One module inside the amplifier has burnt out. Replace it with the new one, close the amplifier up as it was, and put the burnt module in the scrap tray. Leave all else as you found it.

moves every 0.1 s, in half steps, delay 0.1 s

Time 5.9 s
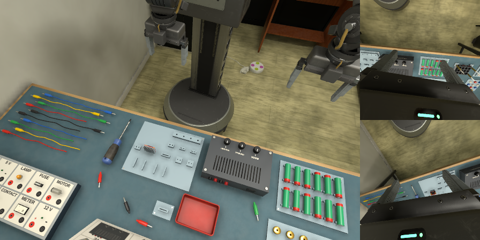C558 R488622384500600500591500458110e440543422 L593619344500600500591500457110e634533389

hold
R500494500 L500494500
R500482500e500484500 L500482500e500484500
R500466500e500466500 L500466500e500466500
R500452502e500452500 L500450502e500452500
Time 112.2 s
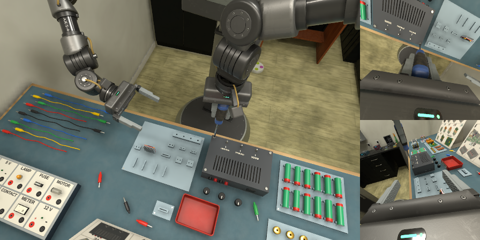C558 R475640340589526461460500408110e404580419 L528628330500600500400500509029e577528309

L500502502500390500500e502510496
L500502500500390500500e503510494
L500502498500392500500e505512495
L502502498500392502500e505510495
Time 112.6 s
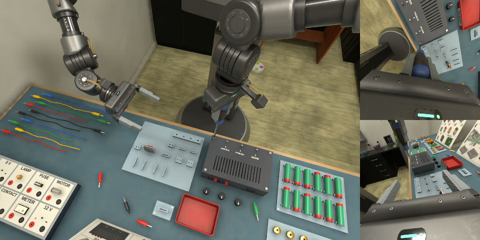C558 R475640340589526461460500408110e404580420 L528628331500600500421500438029e577530308

L500502500500392502500e503510494
L500502500500392500500e500510496
L500504500500392500500e500510496
L500504500500394500500e502510496
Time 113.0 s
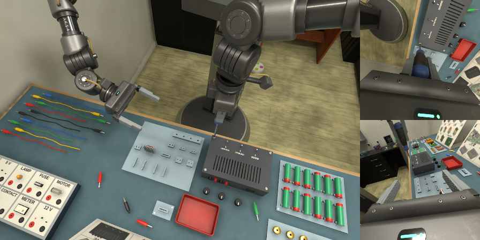C558 R475640340589526461460500408110e404580419 L528628330500600500483500402029e578532307

L500504500500412500500e502510496
L500502500500434500500e502508496
L500498498500464500500e504502498
L502494498e504494498
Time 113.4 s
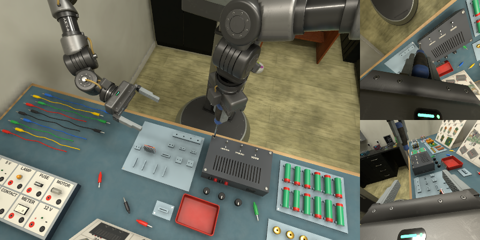C558 R475640340589526461460500408110e404580420 L528628331500600500543500410029e578533307

L502490500
L500488500500504500500
L500494500500520500500
L498496500500542500500
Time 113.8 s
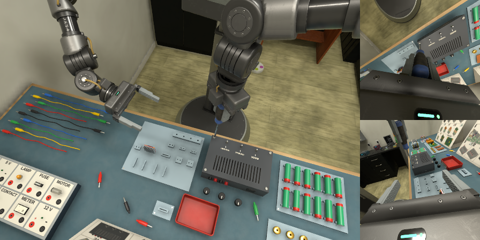C558 R475640339589526461460500408110e404580419 L528627330500600500548500412029e579532307

L500500500500572500500
L500500500500594500500e498490504
L500500500500604500500e499488506
L500498500500608500500e497488506
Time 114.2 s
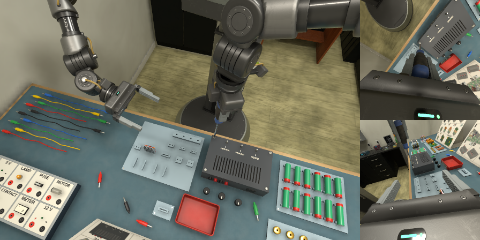C558 R475640339589526461460500408110e404580419 L528627330500600500506500400029e579532307

L500498500500608500500e498492504
L500498500500608500500e498490504
L500500500500610500500e498492504
L500500502500608500500e498492504
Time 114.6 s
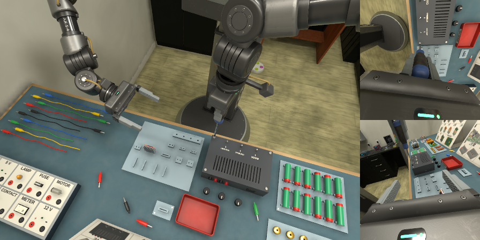C558 R475640339589526461460500408110e404580419 L528626330500600500437500422029e578529308

L500500502500608500500e498492504
L500500500500608500500e500492504
L500498500500608500500e500490504
L500498500500608502500e500490504
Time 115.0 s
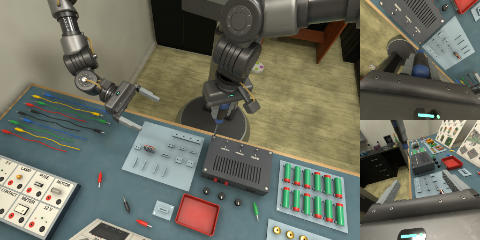C558 R475640340589526461460500408110e404580419 L528627330500600500401500484029e578528309

L500498500500610502500e500490504
L502498500500608500500e500490504
L502498500500610500500e497490506
L500498500500608500500e497490506
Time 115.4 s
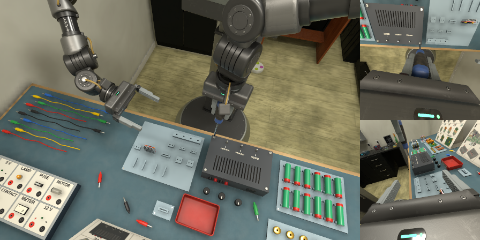C558 R475640339589526461460500408110e404580419 L528626330500600500417500555029e577526310

L500500500500608500500e497492506
L500500500500610500500e497492506
L500500502500608500500e497492506
L500500502500608500500e495492505
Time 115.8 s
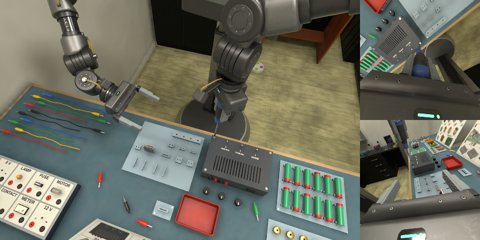C558 R475640339589526461460500408110e404580419 L528626330500600500467500594029e577524311

L500500502500608500500e495492505
L500500500500608500500e498490504
L500500500500608500500e498492504
L500500500500604500500e497492506
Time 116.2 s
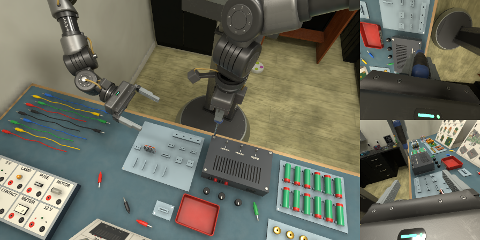C558 R475640339589526461460500408110e404580420 L528627330500600500548500588029e576523312

L500500500500590500500e497492506
L502500502500566500500
L502498502500536500500
L500498500500514500500
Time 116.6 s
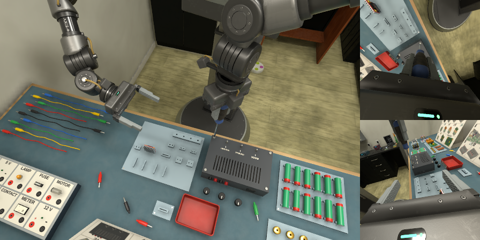C558 R475640339589526461460500408110e404580419 L528627330500600500589500545029e576521313

hold
L500500500
hold
L500494502500498500500
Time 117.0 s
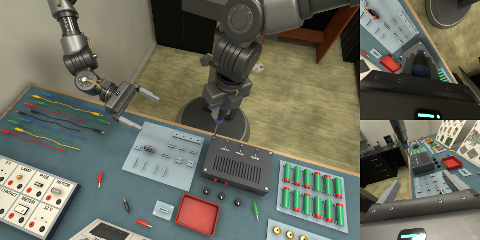C558 R475640339589526461460500408110e404580420 L528627330500600500592500539029e576521313

L500484500500492500500
L497478494500484500500
L496478485500476500500
L491482473500472500500
